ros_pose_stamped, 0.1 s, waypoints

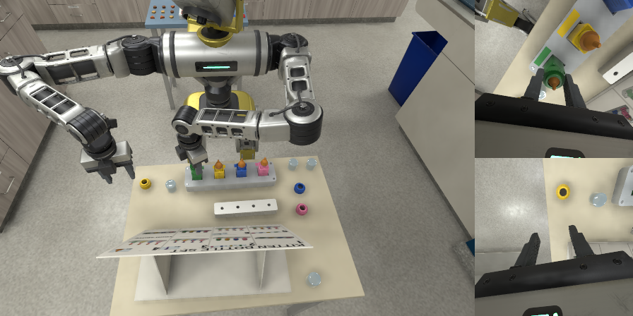R 338 -287 987, 0 0 -100, -20 98 0, 52. L 274 -81 931, 0 0 -100, 88 47 0, 35. Base. Camera 747 8 1614, -59 6 -81, 7 100 2
right_pose: {position: {x: 0.3375, y: -0.2867, z: 0.9868}, orientation: {x: 0.100, y: -0.995, z: 0.001, w: 0.002}}
right_gripper: {position: 0.0523}
left_pose: {position: {x: 0.2737, y: -0.0814, z: 0.9314}, orientation: {x: -0.514, y: -0.858, z: 0.001, w: 0.002}}
left_gripper: {position: 0.0351}
base: {forward: 0.0000, left: 0.0000, turn_left: 0.000}

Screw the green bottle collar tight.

right_pose: {position: {x: 0.3374, y: -0.2860, z: 0.9864}, orientation: {x: 0.097, y: -0.995, z: 0.001, w: 0.002}}
left_pose: {position: {x: 0.2734, y: -0.0818, z: 0.9314}, orientation: {x: -0.720, y: -0.694, z: 0.000, w: 0.002}}
left_gripper: {position: 0.0263}
base: {forward: 0.0000, left: 0.0000, turn_left: 0.001}
